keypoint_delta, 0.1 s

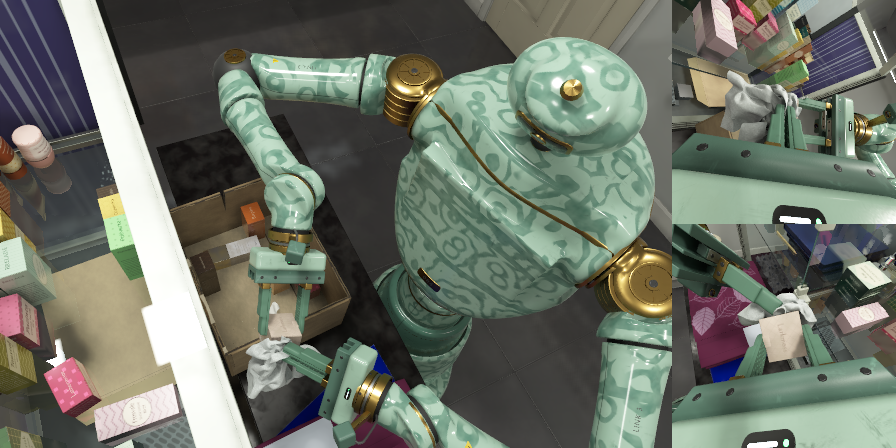R -1 746 241, -4 59 -81, -95 -29 -16, 48. L 17 735 194, -85 23 47, 18 -72 67, 3. Base. Camera 1171, 10 86 50, 99 -11 0

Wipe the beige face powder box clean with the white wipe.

R500498499491495497508503502 L504500503501498504499504498 B500500500
